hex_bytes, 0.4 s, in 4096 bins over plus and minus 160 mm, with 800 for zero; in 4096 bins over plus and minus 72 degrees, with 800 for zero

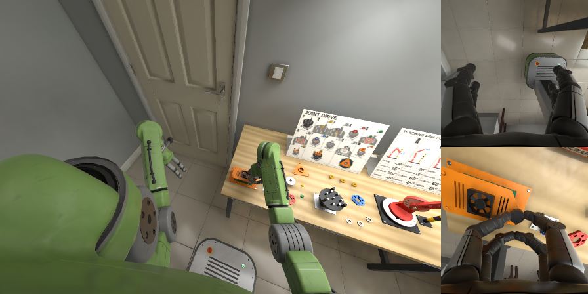R 193 730 353, -1 100 0, 100 1 0, 19, tips 19 -12 145, 18 22 149, -18 5 139, -18 -6 140. L -253 627 363, 0 100 0, 94 0 -35, 126, tips 18 74 147, 18 -74 147, -18 -74 147, -18 74 147. Base. Camera 792, 0 79 62, 100 0 0

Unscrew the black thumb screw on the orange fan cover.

8058407FF8037FA62FF86800800800800800800800800800800800800800800800800800800000800800800800800800800800800800800800800800800
